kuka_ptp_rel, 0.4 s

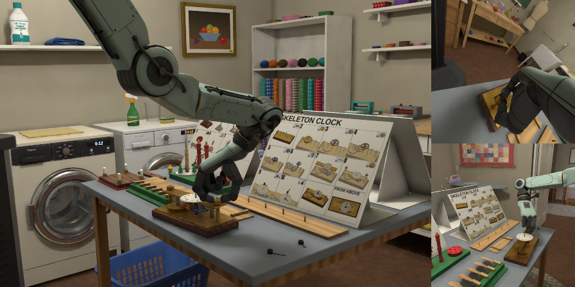R joints 23 26 50 29 -101 -128, 509 -96 76, 0 0 -100, -26 97 0, 5, tips 23 38 128, 24 73 131, 8 52 80, -13 48 72. Torso joints 841. Base. Camera -456 -642 415, 86 49 -16, 49 -87 -3

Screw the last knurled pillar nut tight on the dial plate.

PTP_REL {A1 4.33, A2 -11.31, A3 17.34, A4 7.13, A5 11.57, A6 28.78}
GRIP(0.0)
SET_middle({middle_x 0.0, middle_y 1.0, middle_z -2.1})
SET_ring({ring_x 0.0, ring_y 1.0, ring_z -3.2})
